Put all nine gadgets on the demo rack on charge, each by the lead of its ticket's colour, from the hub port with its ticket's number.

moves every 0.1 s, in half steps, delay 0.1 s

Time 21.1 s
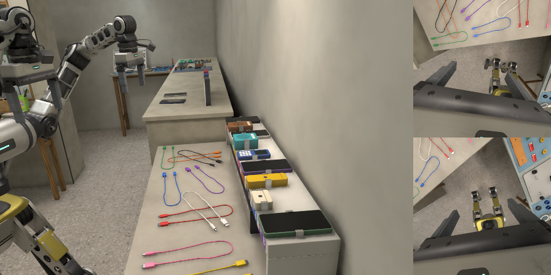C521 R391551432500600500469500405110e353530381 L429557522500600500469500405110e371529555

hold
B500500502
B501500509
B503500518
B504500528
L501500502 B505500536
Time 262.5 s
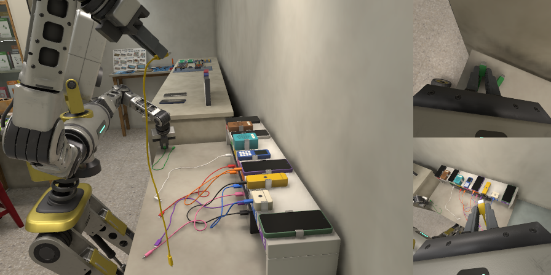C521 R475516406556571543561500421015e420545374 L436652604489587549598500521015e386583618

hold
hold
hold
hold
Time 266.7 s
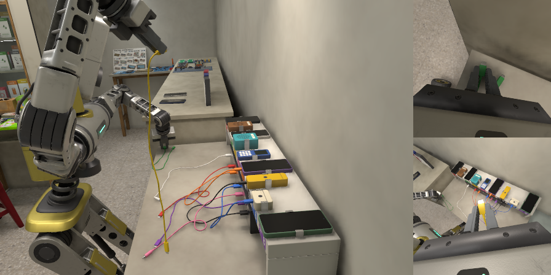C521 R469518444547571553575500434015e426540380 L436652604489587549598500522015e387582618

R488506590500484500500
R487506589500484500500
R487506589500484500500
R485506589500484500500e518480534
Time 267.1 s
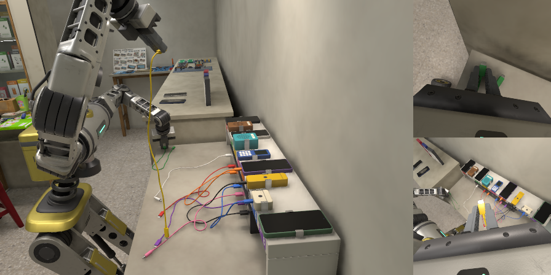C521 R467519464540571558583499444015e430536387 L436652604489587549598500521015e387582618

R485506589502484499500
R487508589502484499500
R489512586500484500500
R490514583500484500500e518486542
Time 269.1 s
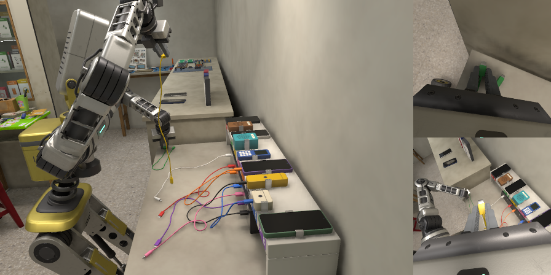C521 R462527509522570568595500470015e443529413 L436652604489587549598500521015e387582618

hold
hold
R499504504
R499510509498500501500
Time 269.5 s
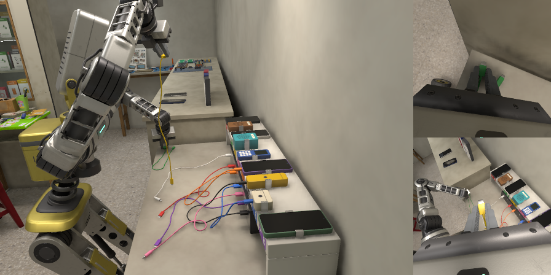C521 R462528510522570568595500470015e443529413 L436652604489587549598500522015e387582618

R500522519
R501530527
R499542536498500501500
R499550542
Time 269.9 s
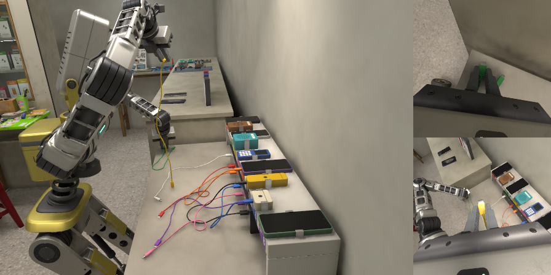C521 R462535516521572566595500470015e444530415 L436652604489587549598500522015e387582618

R499554547496500501500e509502527
R501554546
R501556546496500501500
R504558545496502501500
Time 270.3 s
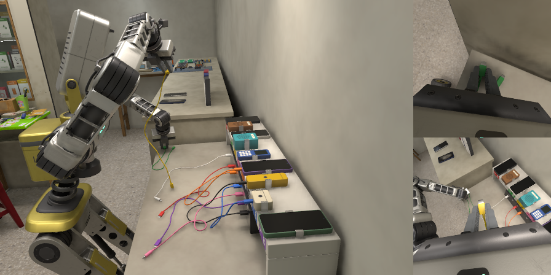C521 R462545525521573565595500470015e447531422 L436652604489587549598500521015e386583618

R511556545499508503500
R513556544498514501500e499494536
R516556543498522501500
R516556543498526501500
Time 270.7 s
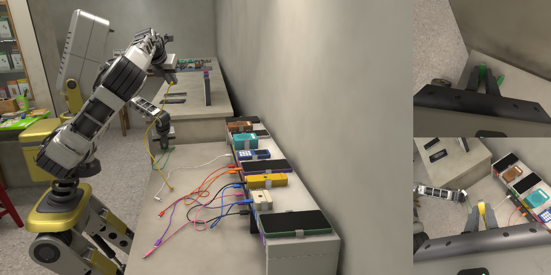C521 R465558534526575561592500461015e448530430 L436652604489587549598500522015e386582618

R518560540496530501500
R520562534496532501500e480486555
R522564527498534501500
R525566519496534501500
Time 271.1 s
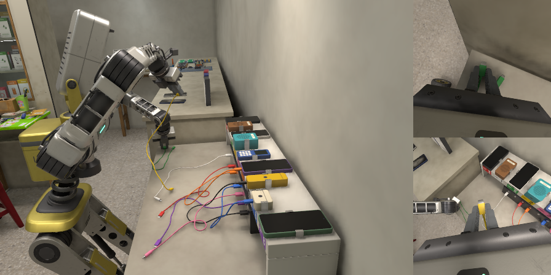C521 R470571542539576552580500440015e445528441 L436652604489587549598500521015e386583618

R526566515497534503500
R527562512497534503500e486502553
R528562509497534503500
R530562509497534503500
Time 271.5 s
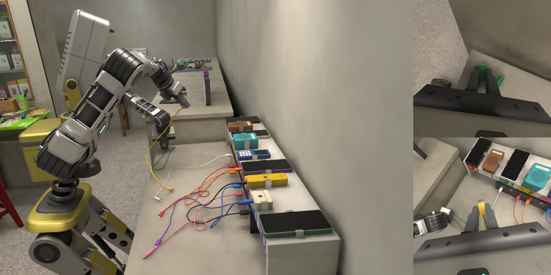C521 R476587545549579537560500420015e442529452 L436652604489587549598500521015e386583618

R532564506497534505500
R532566502497534505500e496522552
R535566497497532503500
R536566494497528503500e523544532
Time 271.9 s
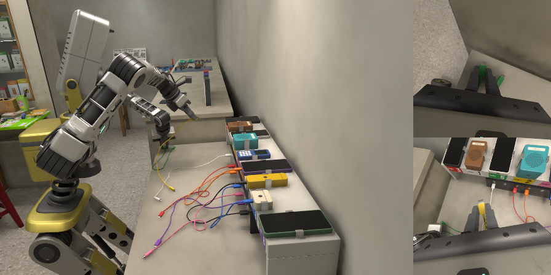C521 R483599545553581524542500409015e442534463 L436652604489587549598500521015e386583618

R537564490499524504500e542558518
R537564485499524504500e545562508
R536562482499522504500e538556506
R535562480499520504500e535554503
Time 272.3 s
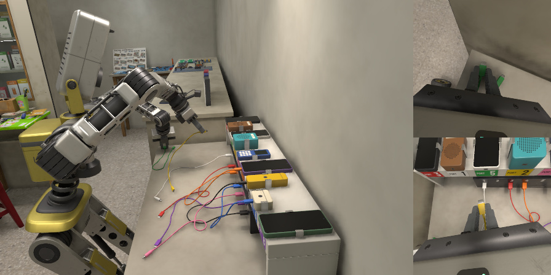C521 R490613542554583514525500403015e451546466 L436652604489587548598500521015e386583618

R537562477499518503500e532554500
R539560478498516501500e529556499
R542560482500514500500e527560499
R545560483500512500500e525562498
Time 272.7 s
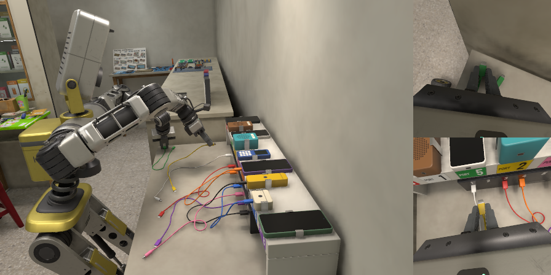C521 R500627537554584506512500401015e457558466 L436652604489587549598500521015e386583618

R545558483500512500500e521562499
R546552485500510500500
R538542487500508500500
R530534490500506500500
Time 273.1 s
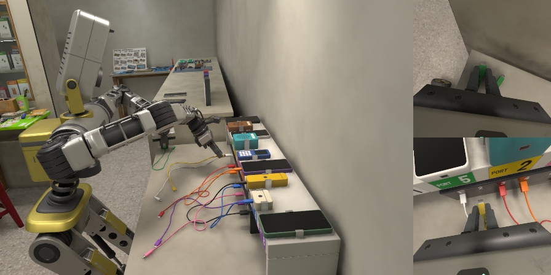C521 R508637534554584502505499400015e460569466 L436652604489587549598500521015e386583618

R519522494
R511512496
R506504498
hold
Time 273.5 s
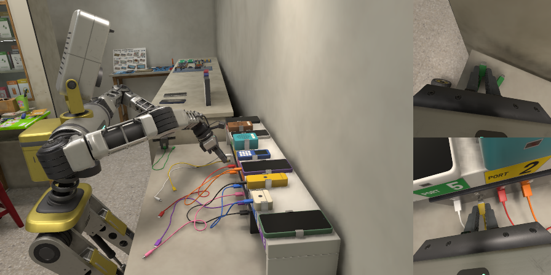C521 R511640533554584502504499400015e461572466 L436652604489587549598500522015e386583618

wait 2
R501500502
R504500505501500502500
R504500507
R506500504
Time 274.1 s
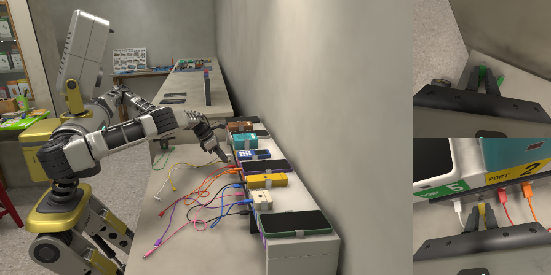C521 R512640534553585502504500400015e461573467 L436652604489587549598500521015e386583618

hold
hold
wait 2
R502500499
R504500499499502498500
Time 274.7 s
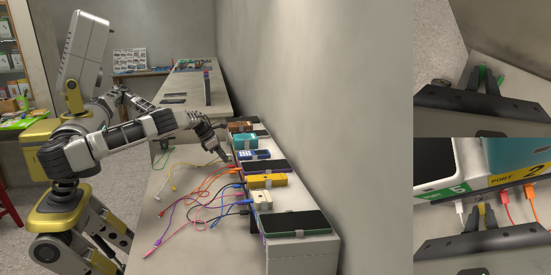C521 R512640534553585502504500400015e461573467 L436652604489587549598500521015e386583618

hold
R503500501
R504500501
hold
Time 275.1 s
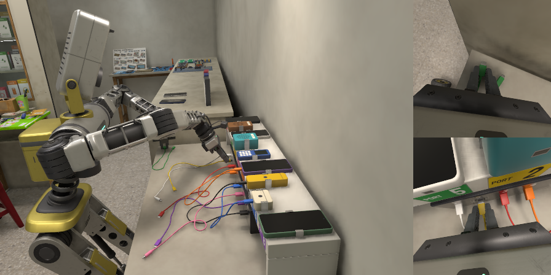C521 R513640534554584501503500400015e460574468 L436652604489587549598500521015e386583618

R504500499
hold
R506500498
R506500500
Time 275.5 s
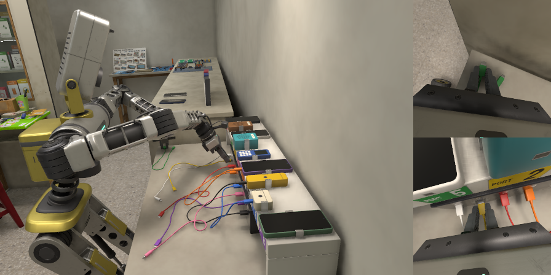C521 R513640534554584501503500400015e460574468 L436652604489587549598500522015e386583618

R506500500
R508500499
R508500499
R510500499
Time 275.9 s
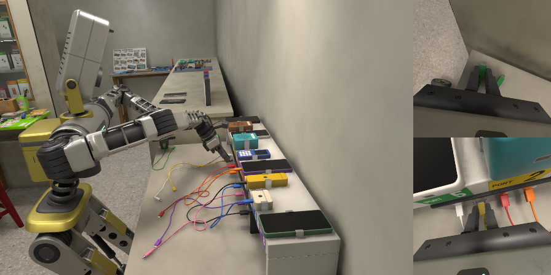C521 R514640534553585501503500400015e460574468 L436652604489587549598500522015e386583618

R513500500
R513500500
R513500500
R515500499
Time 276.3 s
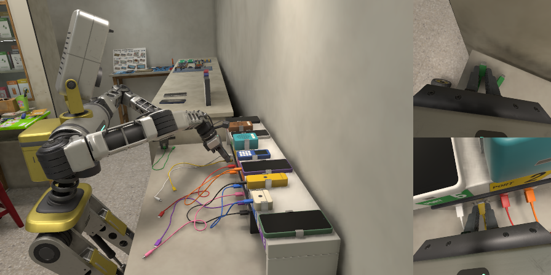C521 R514640534553585501503499400015e460575469 L436652604489587549598500522015e386583618

R515500499
R516500499
hold
R516500499
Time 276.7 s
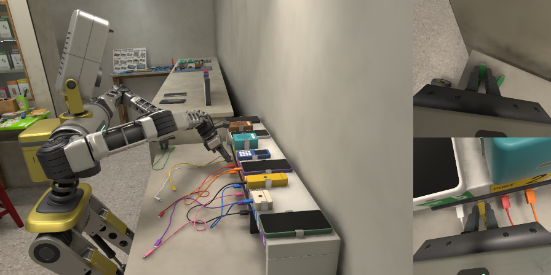C521 R515640534553585501503499400015e460575469 L436652604489587549598500521015e386583618

R515500499
R515500499
hold
R511500501
R508500499
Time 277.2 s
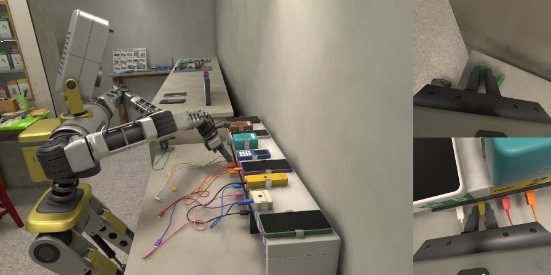C521 R515640534553585501503499400015e460576469 L436652604489587549598500521015e386583618

R504500499
R500498500
hold
R498498501
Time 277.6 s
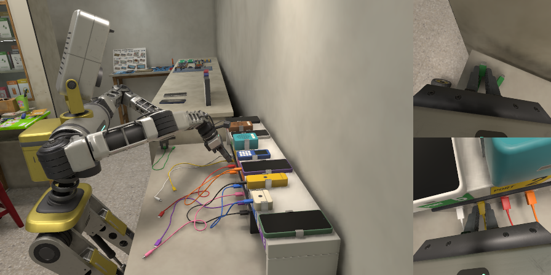C521 R515640534554584501503500400015e460575469 L436652604489587549598500521015e386583618

hold
hold
R500498500500500500514
R498498501500500500513
hold
